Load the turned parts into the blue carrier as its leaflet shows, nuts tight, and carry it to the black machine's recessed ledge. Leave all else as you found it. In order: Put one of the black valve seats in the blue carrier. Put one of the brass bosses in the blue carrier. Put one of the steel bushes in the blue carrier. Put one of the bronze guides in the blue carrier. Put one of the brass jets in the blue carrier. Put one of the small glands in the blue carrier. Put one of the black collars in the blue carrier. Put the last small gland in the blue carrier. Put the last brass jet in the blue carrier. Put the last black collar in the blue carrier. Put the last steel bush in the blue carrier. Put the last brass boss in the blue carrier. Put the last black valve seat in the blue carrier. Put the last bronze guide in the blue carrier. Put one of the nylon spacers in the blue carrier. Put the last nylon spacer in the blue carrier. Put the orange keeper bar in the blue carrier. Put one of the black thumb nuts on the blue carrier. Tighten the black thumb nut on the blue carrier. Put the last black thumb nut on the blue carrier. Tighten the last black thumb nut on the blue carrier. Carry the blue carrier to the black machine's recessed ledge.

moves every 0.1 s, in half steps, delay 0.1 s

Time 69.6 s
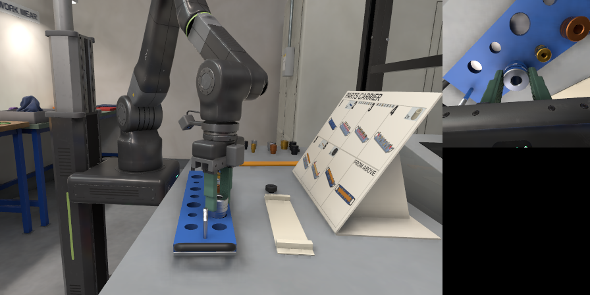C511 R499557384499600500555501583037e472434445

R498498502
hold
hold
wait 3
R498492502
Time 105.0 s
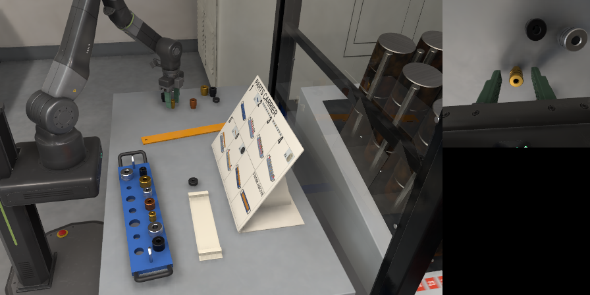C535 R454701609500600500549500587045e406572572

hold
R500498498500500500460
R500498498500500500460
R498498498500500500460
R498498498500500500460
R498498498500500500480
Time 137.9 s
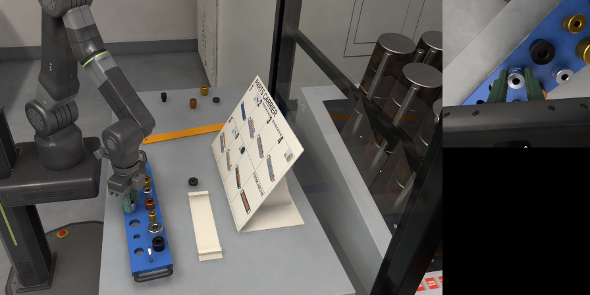C535 R440697455500600500542500591025e407563498

R500510502
R500508502
hold
hold
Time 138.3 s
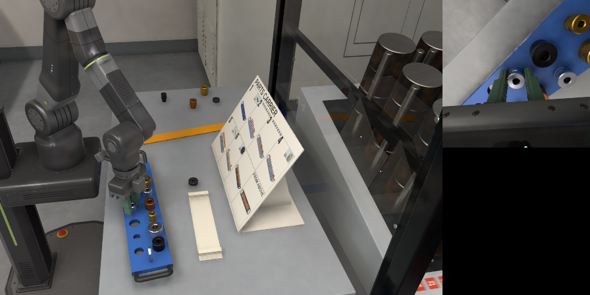C535 R440699455500600500542500591025e408564496

R498502502500500500520
hold
hold
hold
hold
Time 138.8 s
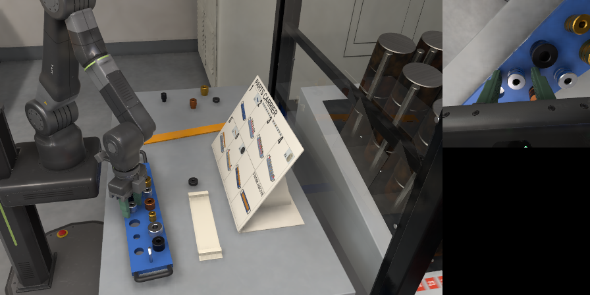C535 R440699455500600500542500591045e409564496

hold
R500484502
R500460502
R503438516
R509424539
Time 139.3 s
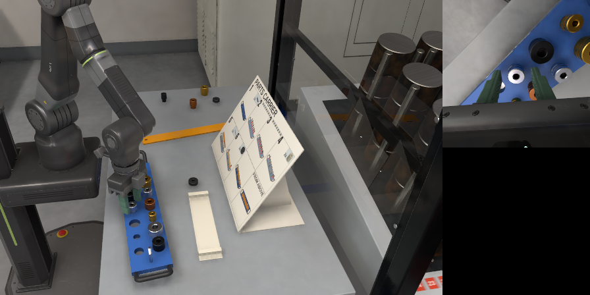C535 R440694455500600500542500591045e406563498

R514434565
R520464588
R525488601
R525496607
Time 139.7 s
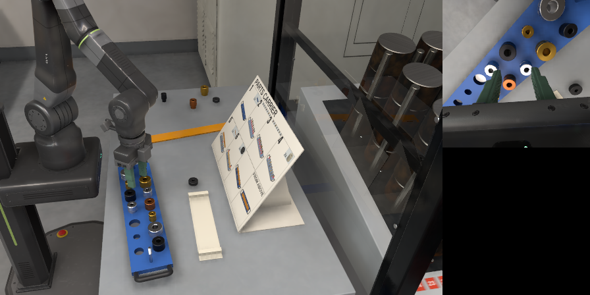C535 R443683467500600500542500591045e396557510

R525500607
R525500607
R525502607
R527500607
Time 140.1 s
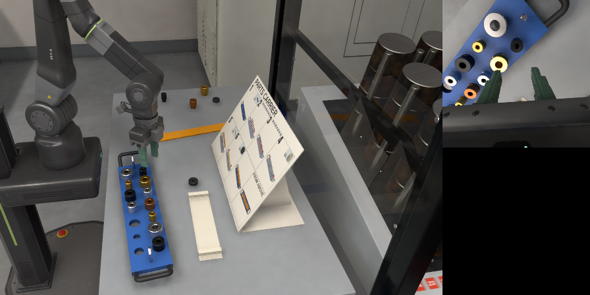C535 R449683493500600500542501591045e393556519

R527500607
R525500609
R525502607502498500500
R527500607
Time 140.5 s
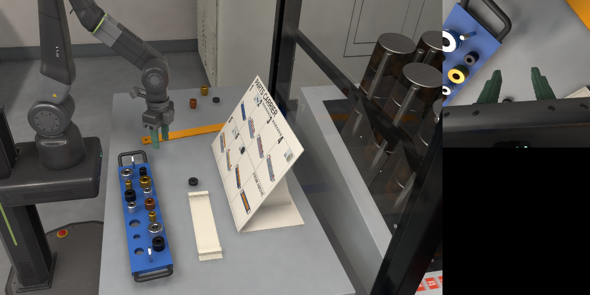C535 R455683516500600499542501591045e393556525

R527500607
R527502607
R527502607
R527500607
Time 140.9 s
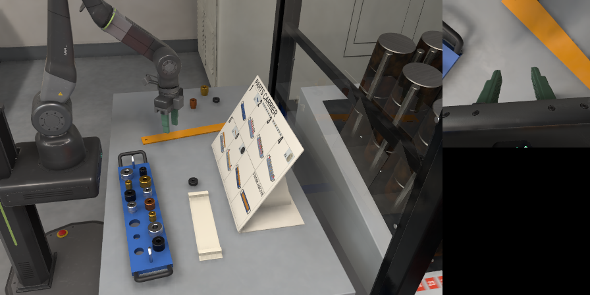C535 R460683539500600499541501591045e396557533

R525500607
R527500607
R527502607
R527502605
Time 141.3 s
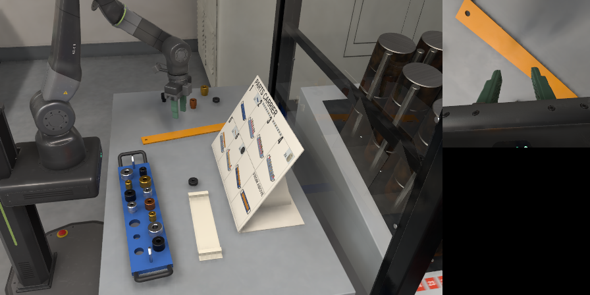C535 R466683562500600500541501591045e401559542

R525500605
R527500607502498498500
R525500605
R525500605
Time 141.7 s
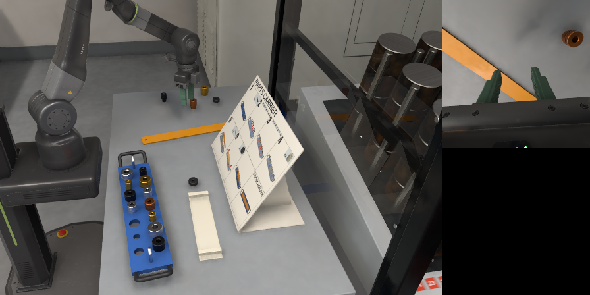C535 R472683585500600500540500592045e407564553

R525500605
R525500605
R525498603
R525498603
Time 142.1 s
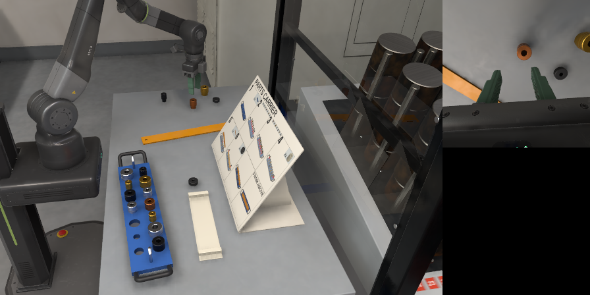C535 R477683605500600500540500592045e412571565

R525498603
R525498603500498500500
R522508594
R517524578
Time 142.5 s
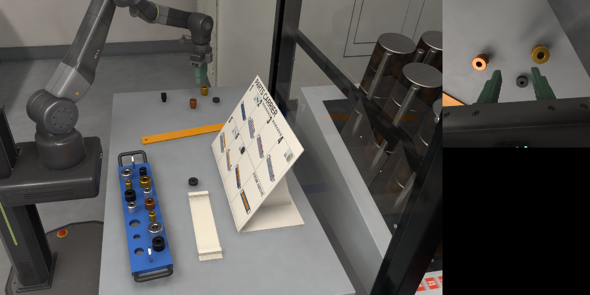C535 R483683630500600499540501592045e417581578

R512536551
R506538525
R501528508
R500512500
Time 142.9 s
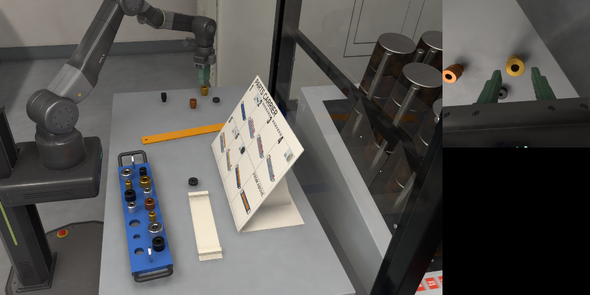C535 R485690640500600499539501592045e421590587

hold
hold
R498498498
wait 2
R496496496
hold
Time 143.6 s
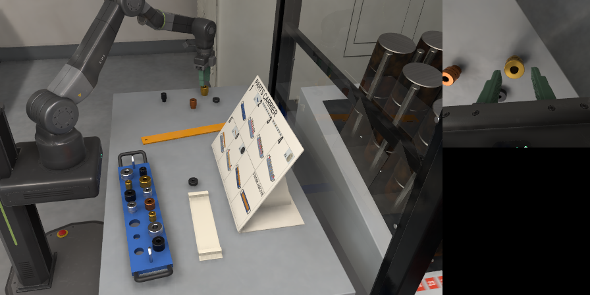C535 R485692640500600500539500592045e421591588

R498498496
hold
hold
R498518496
R499540494
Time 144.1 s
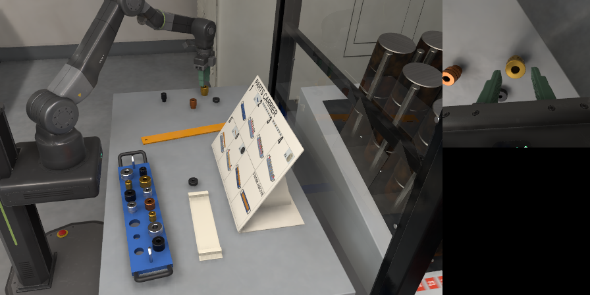C535 R485692640500600500539500592045e421591587

R498544496
R498534498
R498518498
hold
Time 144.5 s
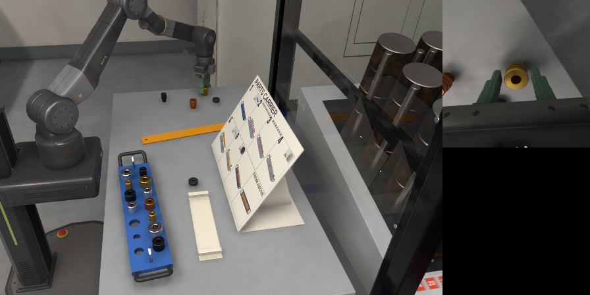C535 R485701639500600500539500592045e423594589

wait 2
R498498498500500500460
R498498498500500500460
R498498498500500500460
hold
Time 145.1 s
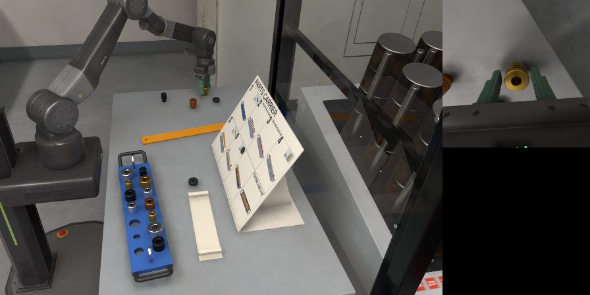C535 R485701639500600500539500592035e423594590

R498498498502500500490
R498498498502500500490
R498484498500500500490
R498458498
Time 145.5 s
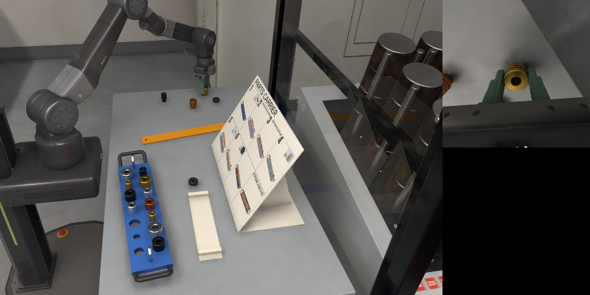C535 R485701639500600500539500592034e423594589

R497432488
R493414467
R487424441
R479450414
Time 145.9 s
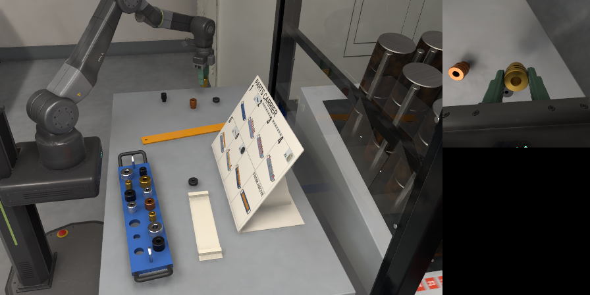C535 R485689636500600500539500592034e420588584

R477478398
R477490392500502500500
R475496391
R475496391
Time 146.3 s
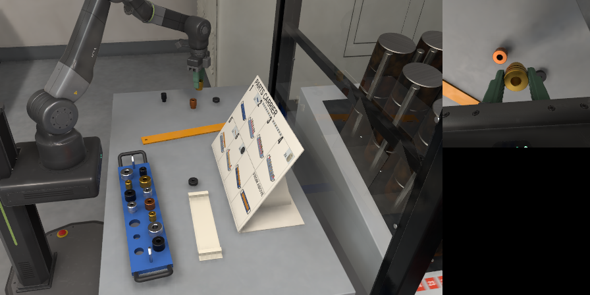C535 R480683613500600501540499592034e415575571

R475496391
R475496391
R475498391
R475498391
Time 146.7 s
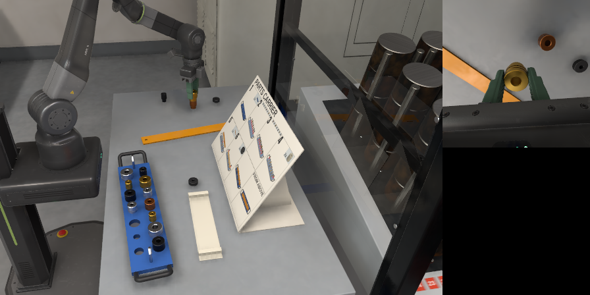C535 R475683590500600501540499592034e410567559

R475498391
R473496391
R475496391
R475496393
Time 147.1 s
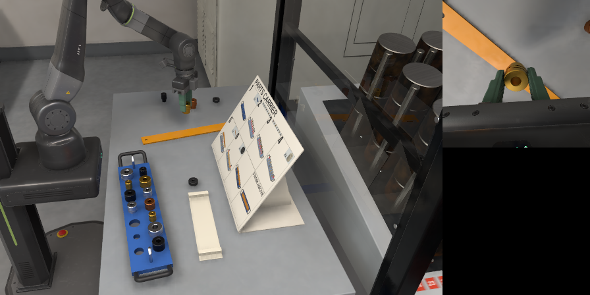C535 R470683567500600501540499592034e405562547

R475498393498502500500
R475498391
R477498392
R477496392
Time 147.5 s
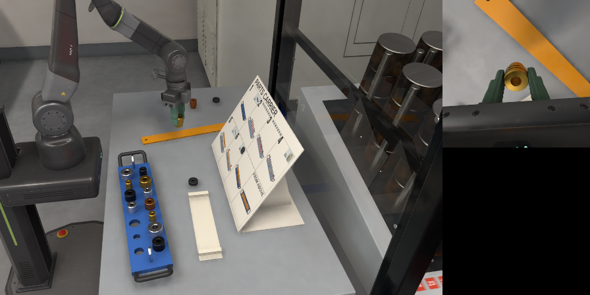C535 R465683544500600501541499591034e400558537

R475498393
R475498393
R477498394
R477496392
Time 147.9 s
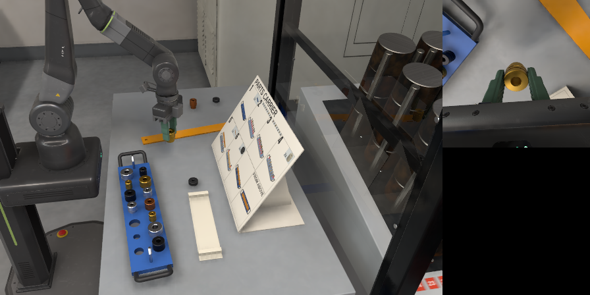C535 R460683520500600501541499591034e397557529

R477498392
R477498392
R477498394
R477498394
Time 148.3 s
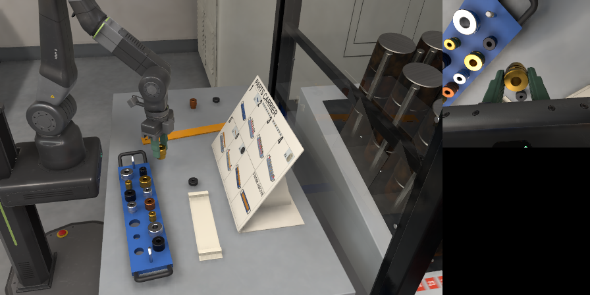C535 R455683497500600501541499591034e396556521

R477498392498502500500
R477498392
R477498392
R477498392
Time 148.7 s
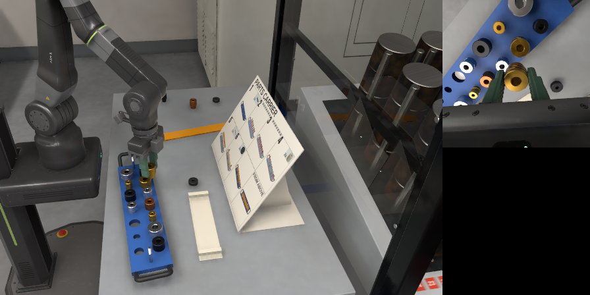C535 R450683474501600501542499591034e397557513

R479498392
R479502394
R480514404
R484536424
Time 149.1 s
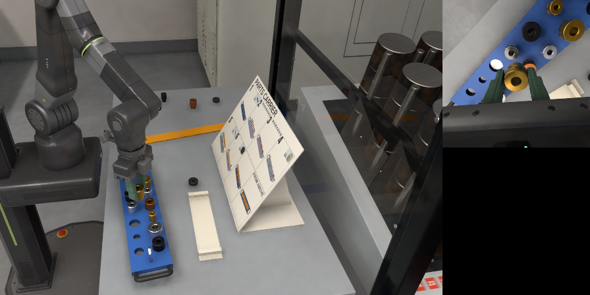C535 R445683451501600500542499591034e401560503

R490548451
R496546478
R499530494
R500512500
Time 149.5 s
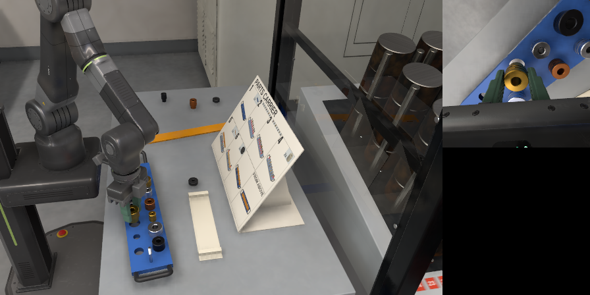C535 R443693442500600500542500591034e407565493

hold
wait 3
R500498502
R502498504
hold
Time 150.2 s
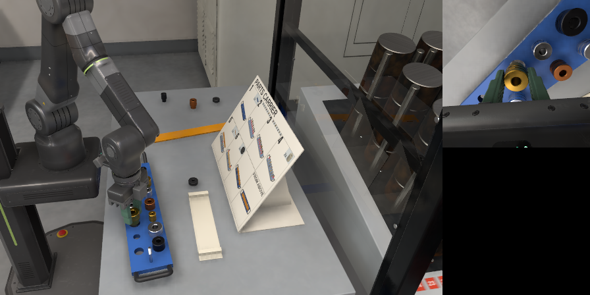C535 R443694442500600500542500591034e408565492

hold
R498498502
hold
R498500502
R498502502
R498506502
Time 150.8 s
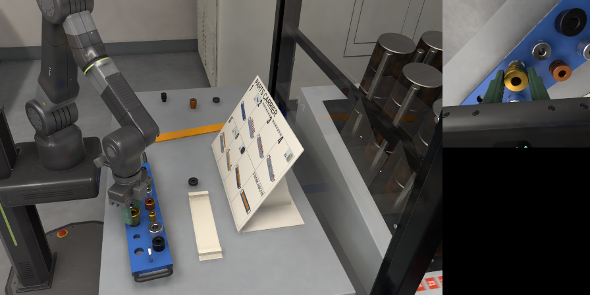C535 R443694442500600500542500591034e408565492

R500508502
R500508502
R498508502
R498508502
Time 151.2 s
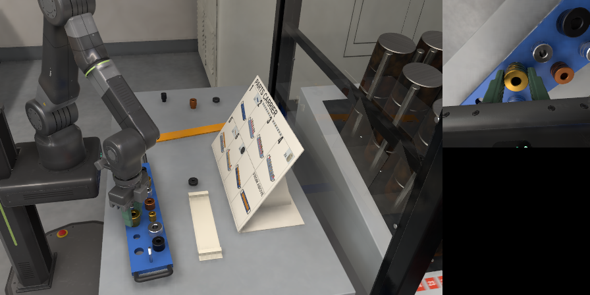C535 R443696443500600500542500591034e409566491

R500508502
R500506502
R498506502
R498504502
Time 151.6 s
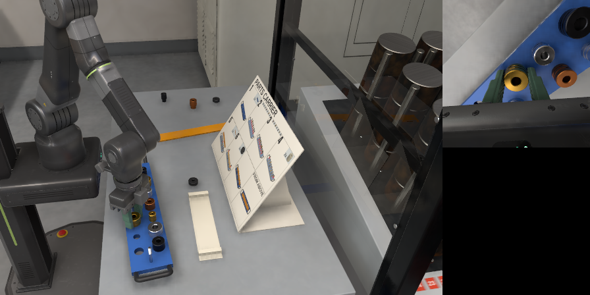C535 R443698443500600500542500591034e411567490

hold
hold
R500502502500500500514
R500502500500500500509
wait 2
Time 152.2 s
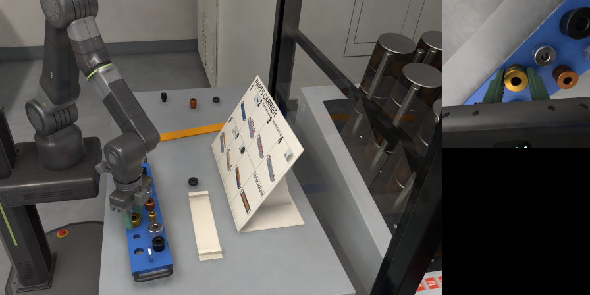C535 R443699442500600500542500591034e411567490

hold
hold
R498484504
R498460504
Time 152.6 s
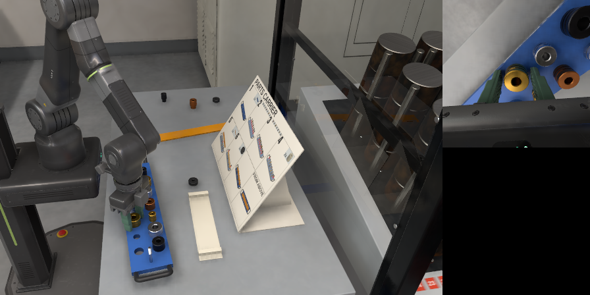C535 R443699442500600500542500591043e411568490

R498436518
R501424540
R500436568
R498464592
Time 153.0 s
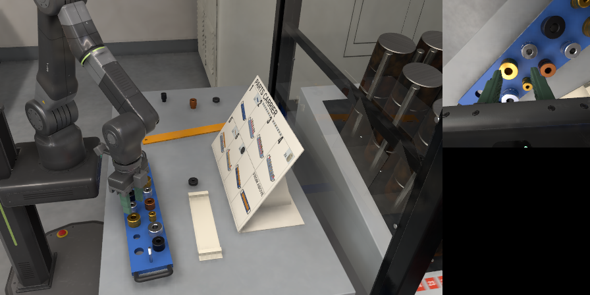C535 R444686448500600499542500591043e404562497

R499486604
R499496608
R498500610
R498500612
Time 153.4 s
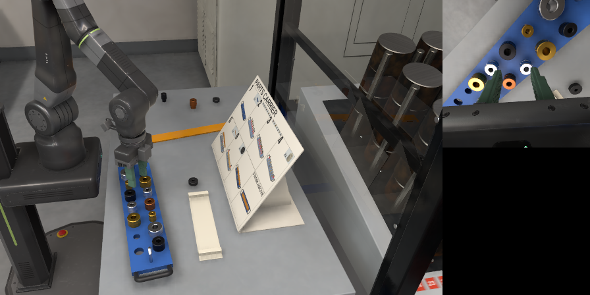C535 R443683467500600499542501591043e396557510

R500500610
R500500610
R500500610
R500500610
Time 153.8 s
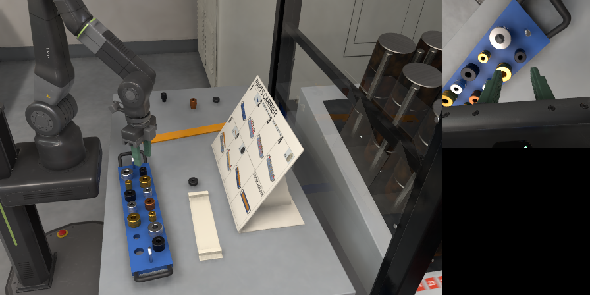C535 R443683494500600499542501591043e389555520

R500500610
R500500610
R500500610
R500500610
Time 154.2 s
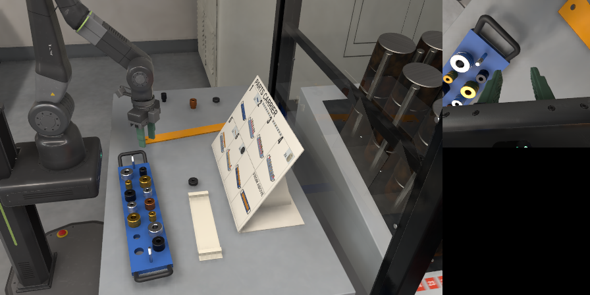C535 R443683518500600499542501591043e384554525

R500500610
R500500610
R502500611502502500500
R502500611
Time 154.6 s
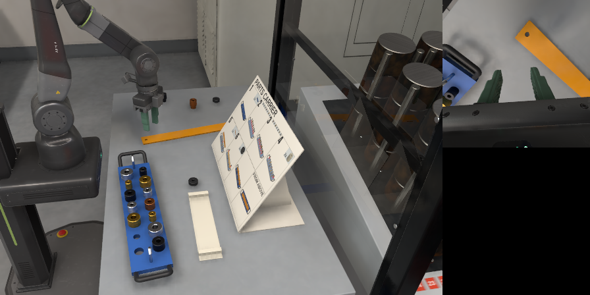C535 R443683541500600499542501591043e383554530

R502500611
R500500610
R500500610
R502500611
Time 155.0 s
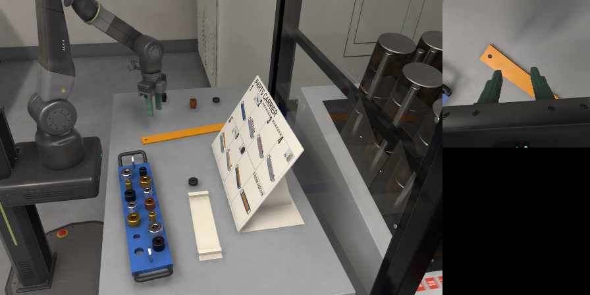C535 R443683565500600499543501590043e386555538

R502500611
R500500610
R500500610
R502500611
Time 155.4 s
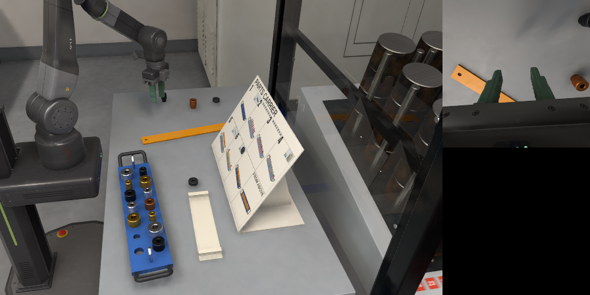C535 R443683588500600499543501590043e390558549

R502502611
R501500608
R499508598
R501524582
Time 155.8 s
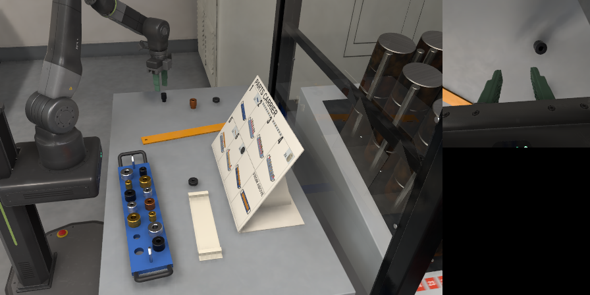C535 R443683612500600499543501590043e393563562

R501536558
R500540528
R499530508
R500514500
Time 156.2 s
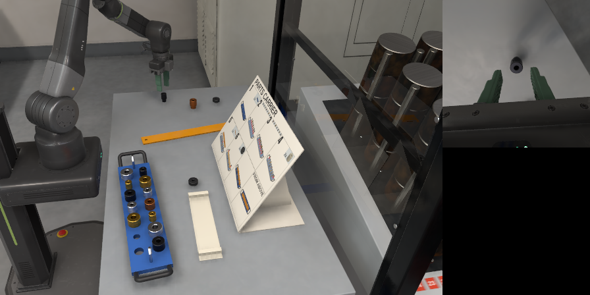C535 R443691623500600499543501590043e396569573

hold
hold
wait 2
R498498496
R499498494
